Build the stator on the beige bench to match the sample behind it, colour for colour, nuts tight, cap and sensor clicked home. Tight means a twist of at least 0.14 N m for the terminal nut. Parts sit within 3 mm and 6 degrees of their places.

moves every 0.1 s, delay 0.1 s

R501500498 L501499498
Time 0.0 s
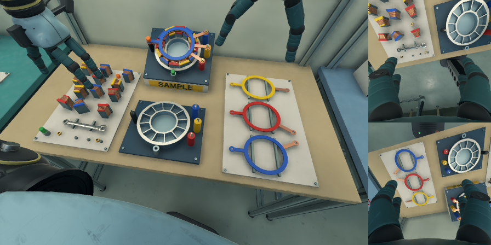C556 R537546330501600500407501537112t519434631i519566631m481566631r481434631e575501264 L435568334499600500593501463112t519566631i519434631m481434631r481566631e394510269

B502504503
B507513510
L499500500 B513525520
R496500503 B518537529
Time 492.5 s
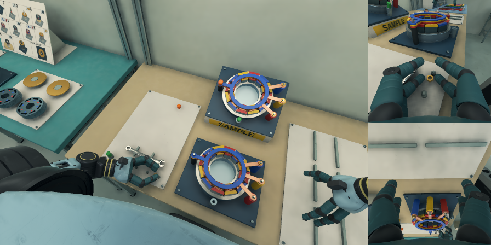C556 R598635276476597511462501408112t519434632i519566631m481566631r481434631e626553202 L477653300594535500500500400019t519517631i519483631m481483631r481518631e389581257

Lt500498499i500502499m500501499r500497499
Lt500495498i500507498m500506498r500492497
Lt500495500i500504500m500504500r500495500
Lt500497501i500503501m500503501
Lt500502501i500499501m500498501r500501501
Lt500499499i500504498m500503498r500496498
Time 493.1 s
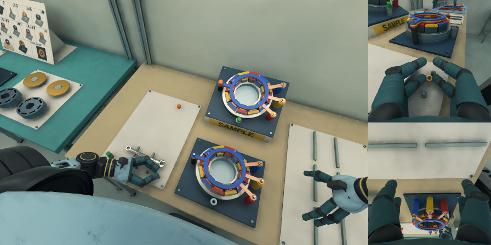C556 R598635276476597511462501408112t519434632i519566631m481566631r481434631e626553202 L477653300594535500500500400010t519513631i519487631m481486631r481513631e389581257

Lt500499500i500501500m500501500r500499500
hold
Li500499501m500501501
hold
hold
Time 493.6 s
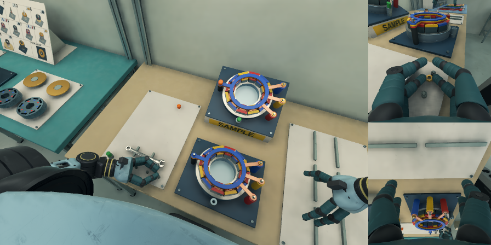C556 R598635276476597511462501408112t519434632i519566631m481566631r481434631e626553202 L477653300594535500500500400008t519512631i519488631m481486631r481513631e389581257

Lm500502500
hold
hold
Lm500502500
L500499499
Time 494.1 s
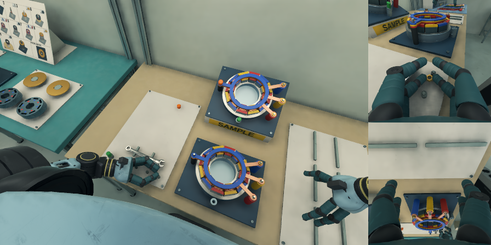C556 R598635276476597511462501408112t519434632i519566631m481566631r481434631e626553202 L477653300594535500500500400008t519512631i519488631m481487631r481513631e389581257

hold
hold
hold
Lm500502499
hold
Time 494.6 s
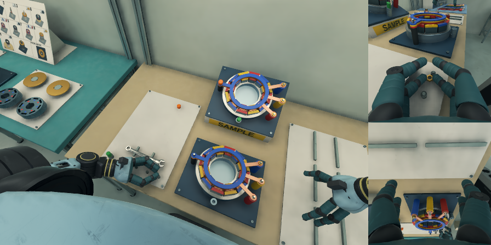C556 R598635276476597511462501408112t519434632i519566631m481566631r481434631e626553202 L477653300594535500500500400008t519512631i519488631m481487632r481513631e389581257

L500499500
L500498500
L500497500r500498500
L499497499m500501499
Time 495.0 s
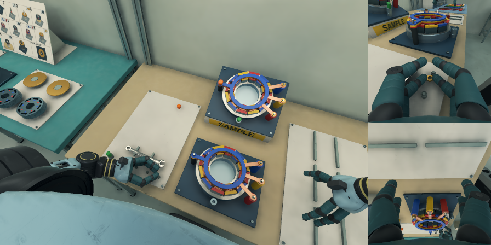C556 R598635276476597511462501408112t519434632i519566631m481566631r481434631e626553202 L477653300594535500500500400008t519512631i519488631m481488631r481513631e389581258

L499496499m500499500r500499500
L499496499
L499496499r500501500
L499497499
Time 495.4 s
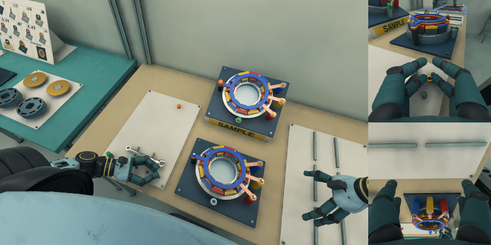C556 R598635276476597511462501408112t519434632i519566631m481566631r481434631e626553202 L477652300594535500501500400008t519512631i519488631m481488631r481512631e389580257

hold
L500498499
hold
hold
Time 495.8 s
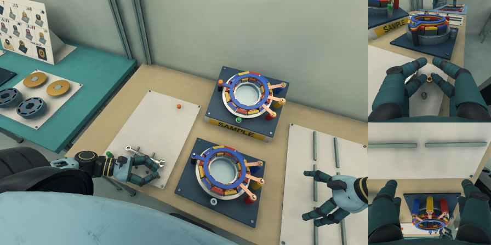C556 R598635276476597511462501408112t519434632i519566631m481566631r481434631e626553202 L477651300594535500500500400008t519512631i519488631m481488631r481513631e389579257

hold
Lt500505500i500495500m500495500r500505500
hold
Lr500504500
hold
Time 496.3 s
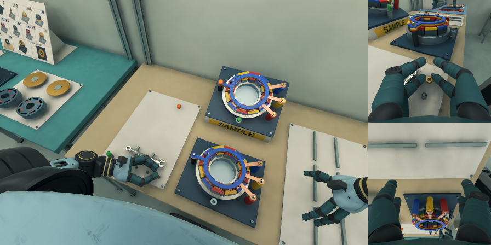C556 R598635276476597511462501408112t519434632i519566631m481566631r481434631e626553202 L477651300594535500500500400016t519516631i519484631m481484631r481516631e389579257

hold
L500501499
L500502499
L500504499
L501504500
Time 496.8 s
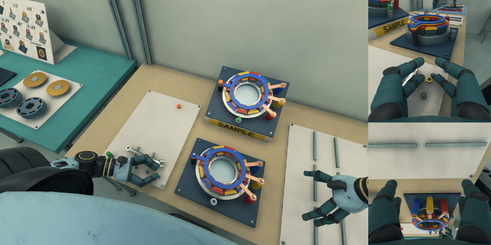C556 R598635276476597511462501408112t519434632i519566631m481566631r481434631e626553202 L477651300594535500500500400018t519517631i519483631m481483631r481517631e389580257

L501505500
L501505500
L501505499
L501504499
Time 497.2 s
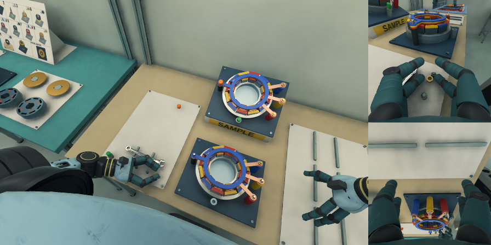C556 R598635276476597511462501408112t519434632i519566631m481566631r481434631e626553202 L477653300594534500500500400018t519517631i519483631m481483631r481517631e389581257

hold
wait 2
L500501499500502500500
L499501499500503500500
L499501500500504500500
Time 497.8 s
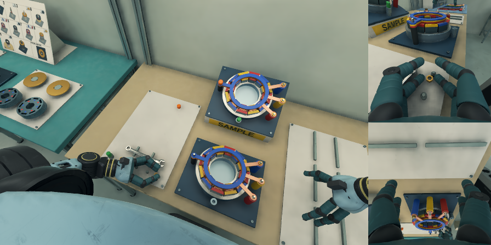C556 R598635276476597511462501408112t519434632i519566631m481566631r481434631e626553202 L478653300594534500500500400018t519517631i519483631m481483631r481517631e390582258

L499501500500504501500
hold
hold
hold
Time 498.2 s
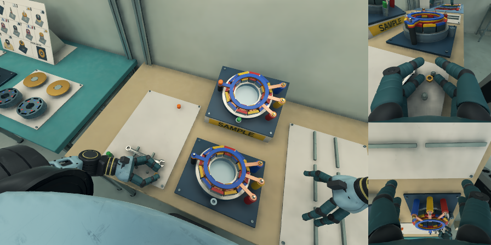C556 R598635276476597511462501408112t519434632i519566631m481566631r481434631e626553202 L478653300594535496496500400018t519517631i519483631m481483631r481517631e390582260

hold
Lt500498500i500502500m500502500r500497499
Lt500495498i500507498m500507498r500492497
Lt500494498i500508497m500508497r500491497
Lt500495498i500507497m500508497r500492497
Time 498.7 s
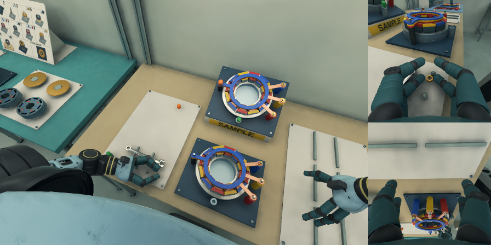C556 R598635276476597511462501408112t519434632i519566631m481566631r481434631e626553202 L478654300594535496496500400010t519513630i519487630m481485630r481512630e390582260

L499501499i500504499m500507498
Lr500495499
hold
L499501499500500500500
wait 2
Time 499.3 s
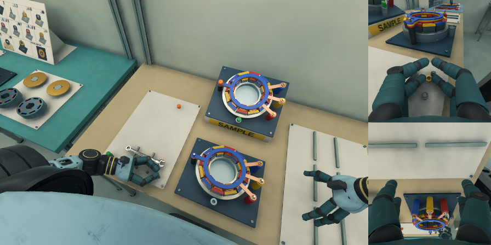C556 R598635276476597511462501408112t519434632i519566631m481566631r481434631e626552202 L477654300594535496496500400005t519511630i519491629m481486630r481511630e390582260

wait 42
Lm500505498r500496498
L499500499t500501501i500499501r500497499
Li500498501m500504499
L499499499r500498500
Lr500498499
L499498499i500499500m500503499r500498499
L499497499t500501500
L499496499i500499500
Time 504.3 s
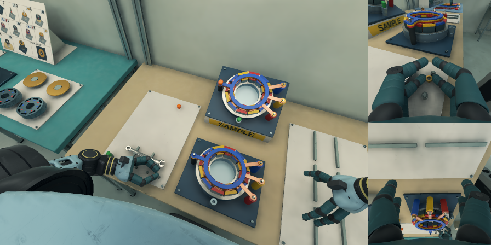C556 R598635276476597511462501408112t519434632i519566631m481566631r481434631e626553202 L477653300594535496496500400006t519512630i519489629m481486630r481512630e390581260

L500496499
L500496499
L499495499
L499495500
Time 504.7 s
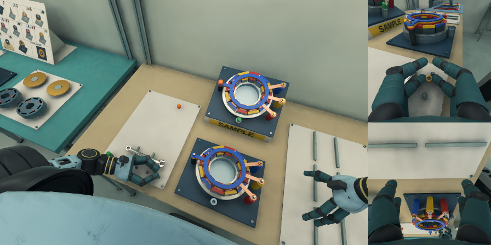C556 R598635276476597511462501408112t519434632i519566631m481566631r481434631e626553202 L477652300594535496496500400008t519513630i519489629m481486630r481512630e389580260

hold
L499498500
hold
hold
hold
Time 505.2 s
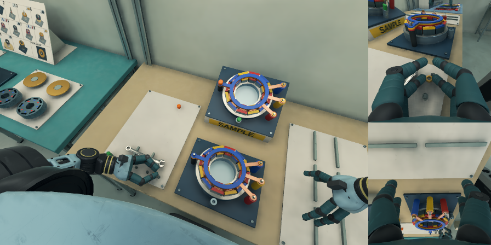C556 R598635276476597511462501408112t519434632i519566631m481566631r481434631e626553202 L477651300594535496496500400008t519513630i519489629m481486630r481512630e389580260

L500498499
L500495499
L500491499500501500500
L501488500500502500500
L502484500500503500500
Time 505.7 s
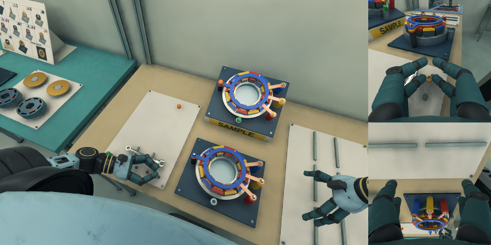C556 R598635276476597511462501408112t519434632i519566631m481566631r481434631e626553202 L477649300593535495495500400008t519513630i519489629m481486630r481512630e388578260

L503480500500504499500
L504478499500504499500e496490503
L506476500500505499500e496491504
L509476499500506500500e496491507
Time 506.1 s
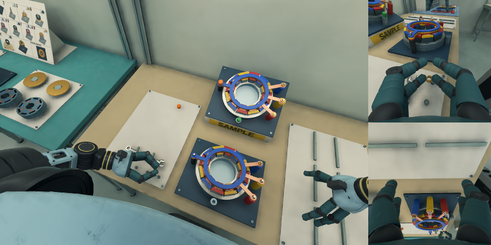C556 R598635276476597511462501408112t519434632i519566631m481566631r481434631e626553202 L478643300593535491491500400008t519513630i519489629m481486630r481512630e386575261

L512475500500507500500e498494508
L515477500500507500500e500498508
L517478501500507499500
L517482501500506499500
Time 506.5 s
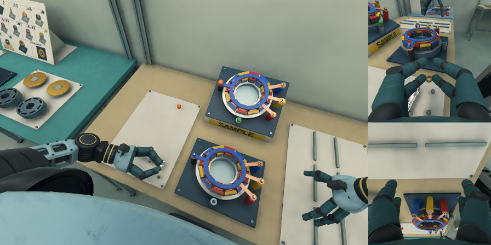C556 R598635276476597511462501408112t519434632i519566631m481566631r481434631e626553202 L483636300592535485484500401008t519513630i519489629m481486630r481512630e386573264

L515484501500506499500
L512488501
L508491501500503500500
hold
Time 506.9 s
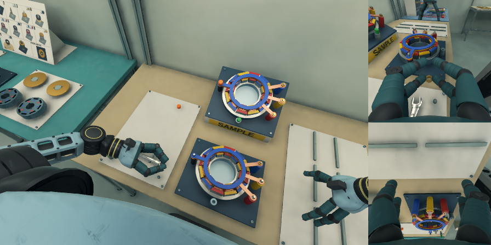C556 R598635276476597511462501408112t519434632i519566631m481566631r481434631e626553202 L487631301592535480478500402008t519513630i519489629m481486630r481512630e386573268

hold
hold
hold
L503498498500501500500
L506496498500502500500
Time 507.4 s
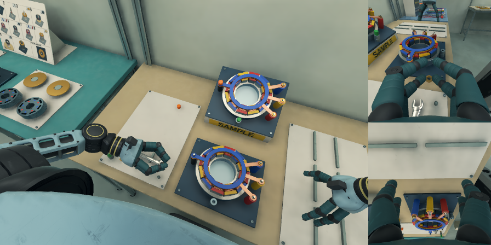C556 R598635276476597511462501408112t519434632i519566631m481566631r481434631e626553202 L488631301591535479478500403008t519513630i519489629m481486630r481512630e386573269

L512494497500503500500
L517491497501504500500
L524489495500505500500
L529487495501506500500
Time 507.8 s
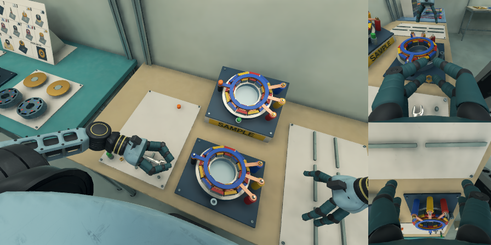C556 R598635276477597511462501408112t519434632i519566631m481566631r481434631e626553202 L491629300591535476474500403008t519513630i519489629m481486630r481512630e387574272

L532487495500506500500
L534488495500506500500
L535491495500506500500
L536493495500506500500
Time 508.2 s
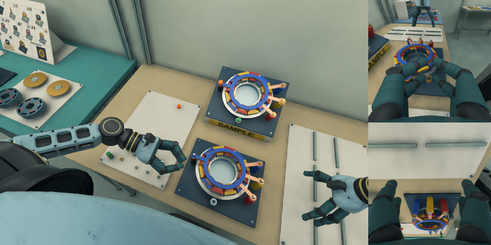C556 R598635276477597511462501408112t519434632i519566631m481566631r481434631e626553202 L503625298589535469467500405008t519513630i519489629m481486630r481512630e391580278

L538496495500506500500
L541498495500506500500
L544499494500506500500
L546500494501506500500
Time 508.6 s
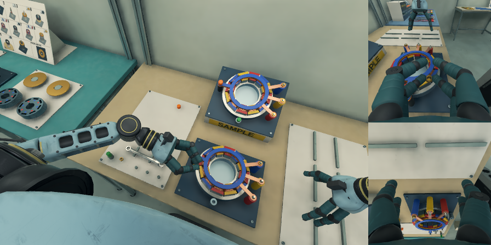C556 R598635276477597511462501408112t519434632i519566631m481566631r481434631e626553202 L515624297586535463461500408008t519513630i519489629m481486630r481512630e400590283

L548500493501506500500
L550501493501506500500
L551501493500506500500
L551502492500505500500
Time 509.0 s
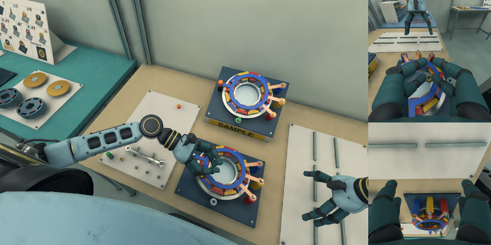C556 R598635276477597511462501408112t519434632i519566631m481566631r481434631e626553202 L530625295584535458455500411008t519513630i519489629m481486630r481512630e413600288

L550502492500505500500
L548502491500505500500
L545501492501505500500
L542501492501504500500
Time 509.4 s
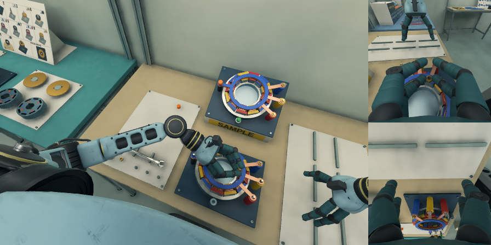C556 R598635276477597511462501408112t519434632i519566631m481566631r481434631e626553202 L544626293581535453450500413008t519513630i519489629m481486630r481512630e425605291

L538501494501504500500e539506511
L534502494500503500500e536504510
L529502495500503500500
L524503496500502500500
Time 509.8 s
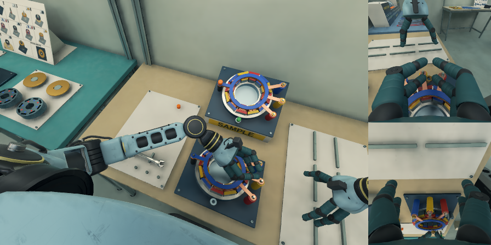C556 R598635276476597511462501408112t519434632i519566631m481566631r481434631e626552201 L557626291579535449446500416008t519513630i519489629m481486630r481512630e440607295

L520504497500502500500
L517505497501502500500
L514507497
L513508497500502500500
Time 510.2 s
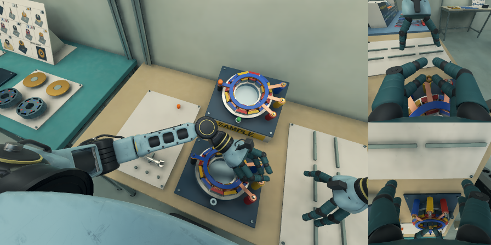C556 R598635276476597511462501408112t519434632i519566631m481566631r481434631e626552201 L563627290578535448444500417008t519513630i519489629m481486630r481512630e445607296

L510508497
L508508497500501500500
L505507497
L503506498
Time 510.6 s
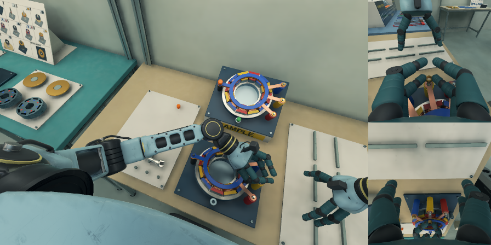C556 R598635276476597511462501408112t519434632i519566631m481566631r481434631e626552201 L566630289577535446443500418008t519513630i519489629m481486630r481512630e450608295

L501505499
L500503499
L499502499
hold
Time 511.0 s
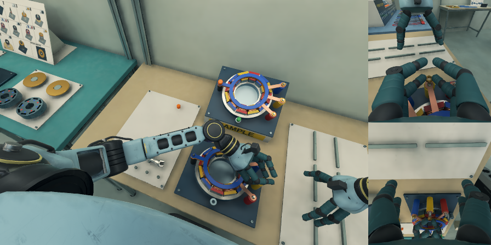C556 R598635276476597511462501408112t519434632i519566631m481566631r481434631e626552201 L567632289577535446443500418008t519513630i519489629m481486630r481512630e451608295

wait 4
L498499500
hold
hold
L498499499
hold
hold
hold
L498500500
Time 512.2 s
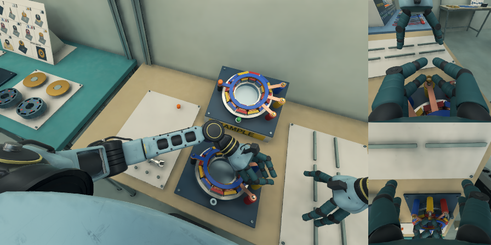C556 R598635276476597511462501408112t519434632i519566631m481566631r481434631e626552201 L567632289577535446443500418008t519513630i519489629m481486630r481512630e451608295

L498501500
L498502500
L499502499
L499502499
L499502499
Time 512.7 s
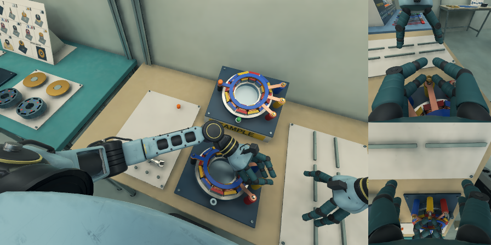C556 R598635276476597511462501408112t519434632i519566631m481566631r481434631e626552201 L567633289577535446443500418008t519513630i519489629m481486630r481512630e451608294

L499503499
hold
hold
hold
